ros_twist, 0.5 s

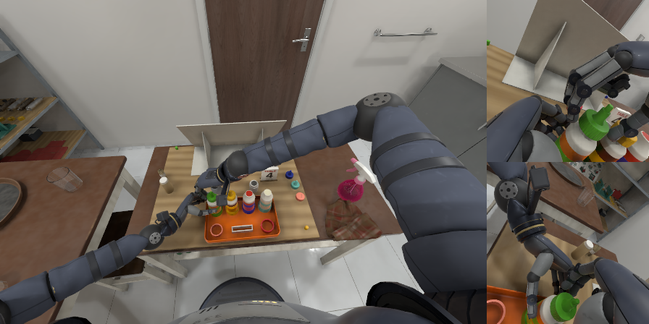R 441 77 142, 0 -1 -100, 35 94 -1, 47, tips 15 15 124, 24 77 125, 7 77 126, -10 39 65, -21 39 59. L 443 81 87, 11 -93 -35, -99 -12 0, 39, tips 15 -17 124, 21 -71 126, 4 -71 126, -12 -69 121, -28 -88 110. Base. Camera 127 -7 701, 63 -6 -77, -9 -100 0

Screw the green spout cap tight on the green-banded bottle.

right_twist: {linear: {x: 0.002, y: 0.002, z: 0.000}, angular: {x: 0.00, y: -0.01, z: 0.76}}
right_gripper: {position: 0.047}
right_thumb: {thumb_x: 0.000, thumb_y: 0.000, thumb_z: 0.000}
right_index: {index_x: 0.000, index_y: 0.000, index_z: 0.000}
right_middle: {middle_x: 0.000, middle_y: 0.000, middle_z: 0.000}
right_ring: {ring_x: 0.001, ring_y: 0.002, ring_z: 0.001}
right_little: {little_x: 0.000, little_y: 0.000, little_z: 0.000}
left_twist: {linear: {x: 0.000, y: 0.000, z: 0.000}, angular: {x: 0.00, y: 0.00, z: 0.00}}
left_gripper: {position: 0.023}
left_thumb: {thumb_x: 0.000, thumb_y: 0.000, thumb_z: 0.000}
left_index: {index_x: 0.000, index_y: 0.000, index_z: 0.000}
left_middle: {middle_x: 0.000, middle_y: 0.000, middle_z: 0.000}
left_ring: {ring_x: 0.000, ring_y: 0.000, ring_z: 0.000}
left_little: {little_x: 0.000, little_y: 0.000, little_z: 0.000}
cmd_vel: {linear: {x: 0.000, y: 0.000}, angular: {z: 0.000}}
